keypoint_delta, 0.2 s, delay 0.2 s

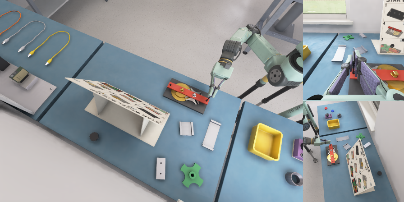R 308 661 331, -38 37 -85, -91 1 41, 4. Base. Camera 776, 2 92 40, 100 -2 0

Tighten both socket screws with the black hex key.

R477498508539498491544498480 B500500500
